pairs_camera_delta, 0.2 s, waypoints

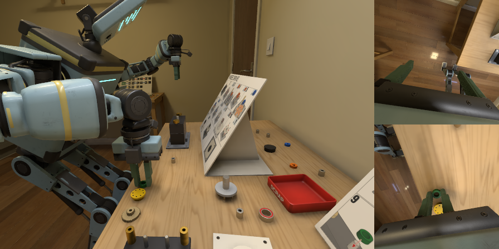R -117 151 467, 5 95 30, 100 -3 -7, 21. L -61 -294 1087, 5 95 30, -5 31 -95, 110. Base. Camera 297, -5 -95 -30

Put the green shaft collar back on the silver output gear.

R: position x=-1 y=-10 z=-3 grip=-6 | L: position x=+0 y=+0 z=+0 | base forward=+0 left=+0 turn_left=+0.0
